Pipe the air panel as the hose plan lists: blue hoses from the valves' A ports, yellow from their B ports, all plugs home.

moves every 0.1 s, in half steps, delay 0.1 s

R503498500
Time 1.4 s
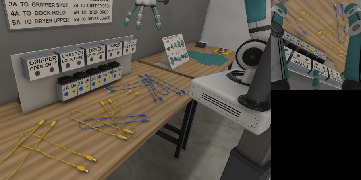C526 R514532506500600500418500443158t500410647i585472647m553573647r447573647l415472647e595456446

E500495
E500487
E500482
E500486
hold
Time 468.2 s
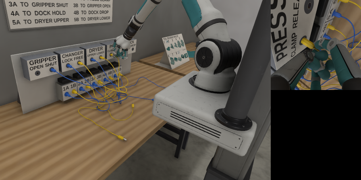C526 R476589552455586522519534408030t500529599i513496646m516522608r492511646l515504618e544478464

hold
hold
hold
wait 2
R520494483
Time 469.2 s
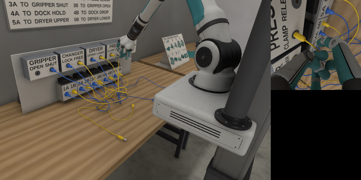C526 R486587545454585526508533406032t500528599i515495647m516522608r490513646l515504618e551468455

R557500454492560514500
R549510461491564512500
R542516465493566511500
R540524469493566509500
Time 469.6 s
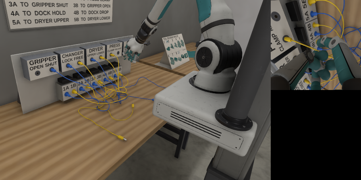C526 R498588536461582541462526411032t500529599i515495647m516522608r490513646l514504619e554462446

R541530471493566504500
R537536473494566501500
R537542476493566500500
R535544477492566498500
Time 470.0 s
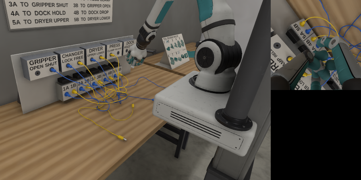C526 R507595530482583552422520441032t500529599i515495647m516522608r490513646l515504619e550462445

R533540478492564495500
R532540479491564493500
R531538481491566493500
R531538481493566492500
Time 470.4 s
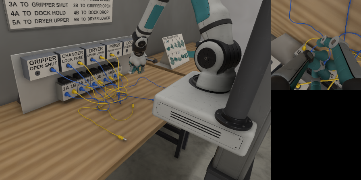C526 R515604526511587548403521484032t500529599i515495647m516522608r490513646l514504619e542467449

R531538481493566492500
R533538480490566492500
R534540482488564491500
R535544484486564492500
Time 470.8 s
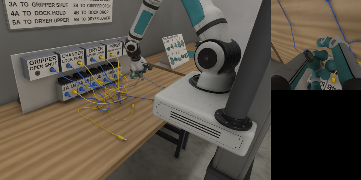C526 R522613521537588530409527532032t500529599i515495647m516522608r490513646l515504619e535476457

R533548485485564495500
R528554488485562495500
R523556491485558495500
R514552496489542497500
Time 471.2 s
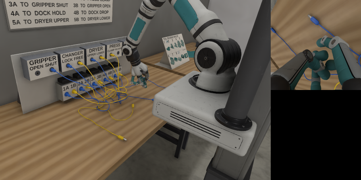C526 R529625517549587499435537566032t500529599i515495647m516522608r490513646l515504618e533490469

R508542498495522499500
R503522498497508499500
R502506499
hold
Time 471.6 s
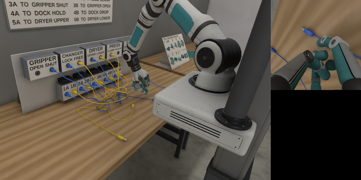C526 R530632516549586488447541574032t500529599i515495647m516522608r490513646l514504619e532496473

hold
R516504495
R530512491500498500500
R539518488
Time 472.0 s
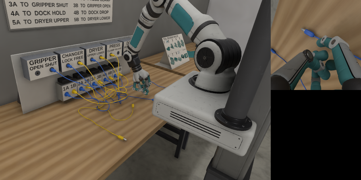C526 R534634515549586488446541574032t500529599i515495647m516522608r490513646l515504618e533496473

R543520486500496500500
R539520488
R530520491
R521520492
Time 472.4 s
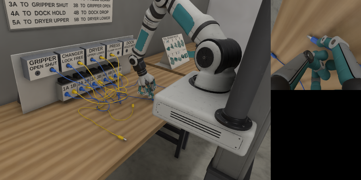C526 R541638513549586489445541573032t500529599i515495647m516522608r490513646l514504619e536497475

R513520494
R508518498
R504516500
R503508498
